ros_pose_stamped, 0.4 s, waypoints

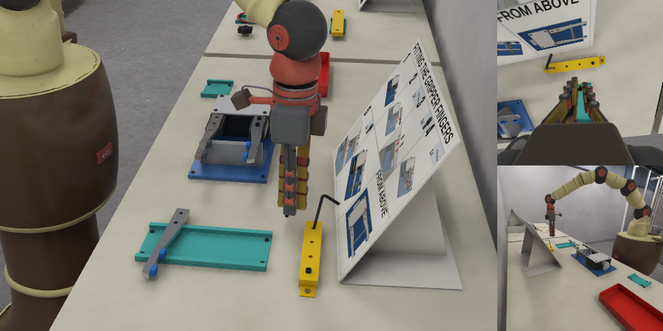R 726 -263 120, -1 0 -100, 13 -99 0, 8. Base. Camera 984 -1097 691, -32 80 -50, 93 36 -1
pose: {position: {x: 0.7257, y: -0.2631, z: 0.1204}, orientation: {x: -0.998, y: -0.064, z: 0.004, w: 0.002}}
gripper: {position: 0.0080}
base: {forward: 0.0000, left: 0.0000, turn_left: 0.000}

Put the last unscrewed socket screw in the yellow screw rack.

pose: {position: {x: 0.7525, y: -0.2627, z: 0.0901}, orientation: {x: -0.999, y: 0.036, z: 0.000, w: -0.001}}
gripper: {position: 0.0070}
base: {forward: 0.0000, left: 0.0001, turn_left: 0.000}
